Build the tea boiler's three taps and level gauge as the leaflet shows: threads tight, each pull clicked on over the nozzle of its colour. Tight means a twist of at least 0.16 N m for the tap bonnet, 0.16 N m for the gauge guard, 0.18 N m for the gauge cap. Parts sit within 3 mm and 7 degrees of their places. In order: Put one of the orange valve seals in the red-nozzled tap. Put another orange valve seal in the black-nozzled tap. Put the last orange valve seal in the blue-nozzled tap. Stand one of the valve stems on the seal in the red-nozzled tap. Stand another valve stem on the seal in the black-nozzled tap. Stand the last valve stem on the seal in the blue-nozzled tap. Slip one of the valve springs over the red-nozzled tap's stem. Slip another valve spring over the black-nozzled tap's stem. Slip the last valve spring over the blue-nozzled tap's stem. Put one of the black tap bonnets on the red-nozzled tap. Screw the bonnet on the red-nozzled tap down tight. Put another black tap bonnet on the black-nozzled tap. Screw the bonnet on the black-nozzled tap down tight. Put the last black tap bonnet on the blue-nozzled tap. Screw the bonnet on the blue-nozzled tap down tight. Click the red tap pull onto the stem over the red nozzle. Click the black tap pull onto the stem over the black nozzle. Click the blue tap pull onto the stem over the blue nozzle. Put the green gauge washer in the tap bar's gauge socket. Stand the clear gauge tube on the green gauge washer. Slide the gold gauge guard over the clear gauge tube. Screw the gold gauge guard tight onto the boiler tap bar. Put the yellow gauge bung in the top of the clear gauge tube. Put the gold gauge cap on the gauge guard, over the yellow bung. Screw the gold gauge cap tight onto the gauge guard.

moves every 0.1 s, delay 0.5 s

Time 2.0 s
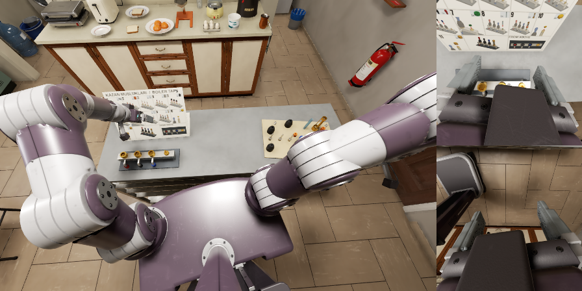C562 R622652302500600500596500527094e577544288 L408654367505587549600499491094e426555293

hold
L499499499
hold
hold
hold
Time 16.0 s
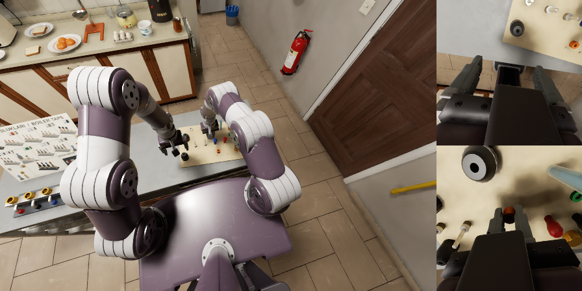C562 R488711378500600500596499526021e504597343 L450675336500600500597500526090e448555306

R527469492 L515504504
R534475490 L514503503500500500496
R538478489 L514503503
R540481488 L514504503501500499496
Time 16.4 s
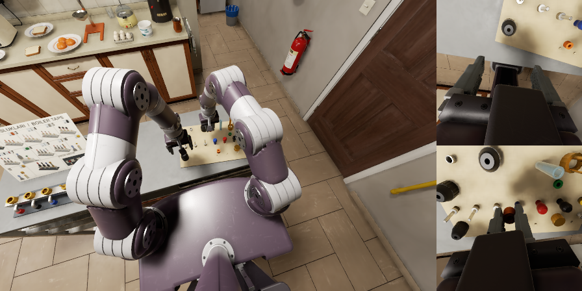C562 R488692378500600501596500526021e506581340 L456677338500600500596500527083e452556307

R543487488 L514504504
R544493489 L513504504500500500497
R545497489 L513504504
R546499489 L513504504500500500496
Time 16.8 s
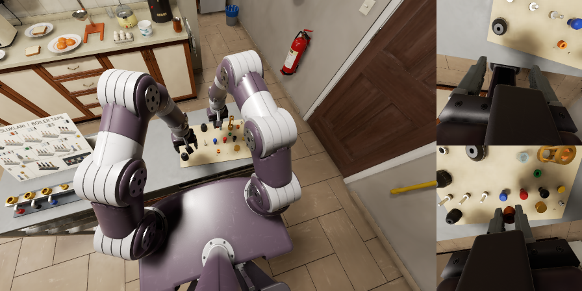C562 R500679374500600501596500527021e513567335 L462679340499600500596501527076e456559309

R545499490 L513503504
R545499489 L513504503501500499497
R546499490 L513504503
R544500490 L513504502
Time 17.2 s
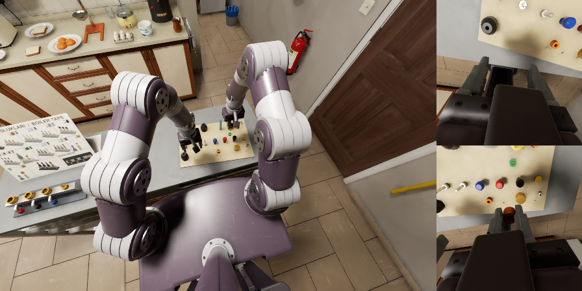C562 R519675370499600500596500527021e525560332 L468681342499600500596501527069e460562310

R535500492 L510502502500500500500
R524500494 L506501502
R512499496 L502500501
L500500500500500500503
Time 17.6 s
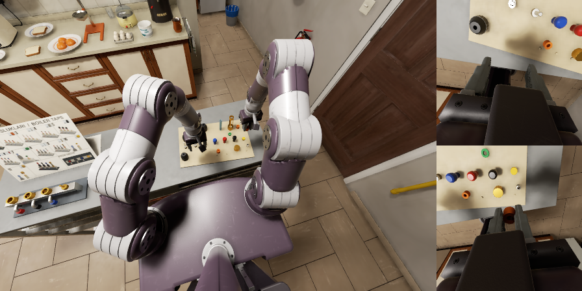C562 R538675366499600500596501526021e536557330 L474683344500600500596500527062e464564311

R499499498 L499499499
L499499498500500500495
hold
hold
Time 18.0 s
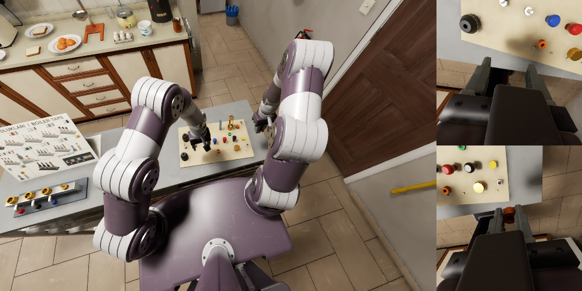C562 R552675363499600500596501526021e545557329 L478685345499600500596501527062e466567312

hold
hold
hold
hold
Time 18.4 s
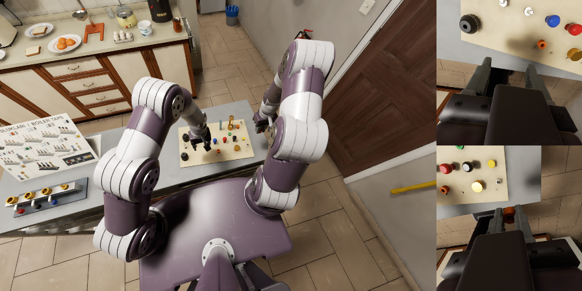C562 R552675363500600500596500526021e546557329 L478685345499600500596501527060e467567312

hold
L504503501500500499497
L511509505
L518515507501501500497
L522518509
L523519510501500499497
L523520510
L523520510501500499497
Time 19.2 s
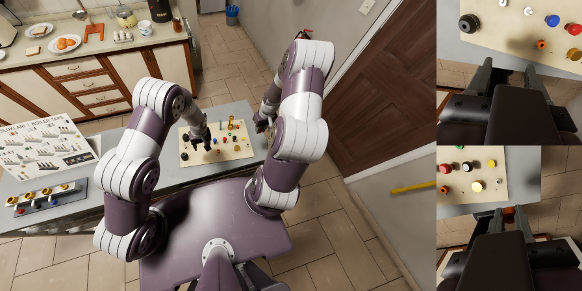C562 R552675363500600500596500526021e546557329 L479685346500600500596500527057e467568313

L522521509
L518523507500500499497
L513526505
L507529502501500499497
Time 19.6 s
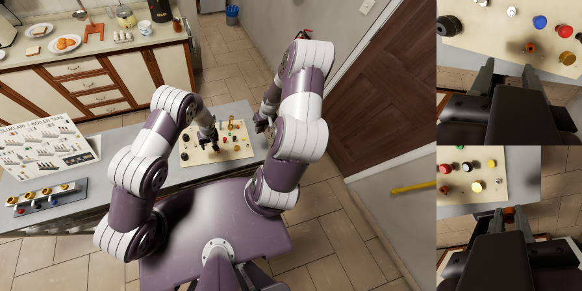C562 R552675363500600500596500526021e546557329 L488693350500600500596500526051e473577315

L502530500
L500525499501501500496
L499517499
L499507499
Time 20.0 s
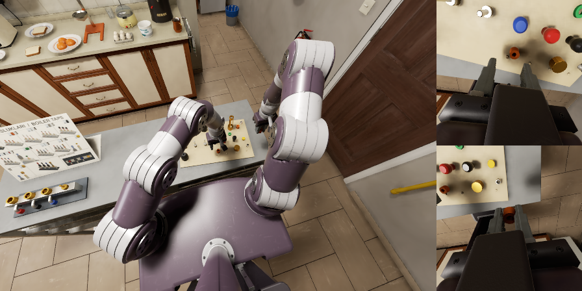C562 R552675363500600500596500526021e545557329 L497703354500600500596500526045e479589318

hold
L500499499
hold
L500499499500500500497
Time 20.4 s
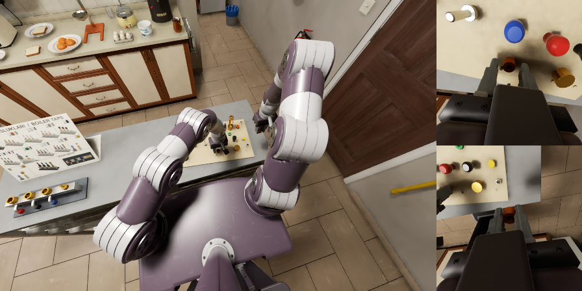C562 R552675363500600500596500526021e546557329 L499716355500600500597500526038e481601319

hold
hold
L499499499501500499497
hold
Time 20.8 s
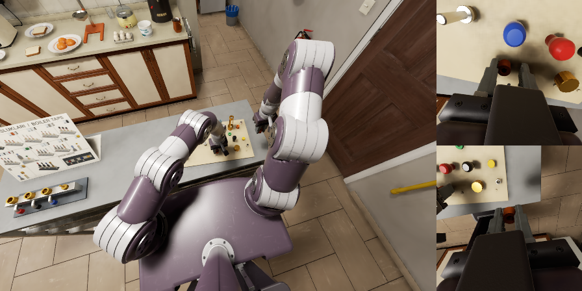C562 R552675363500600500596500526021e546557329 L499718355500600500597500526038e481603320

L499500499500500500497
hold
L500499499500500500497
hold
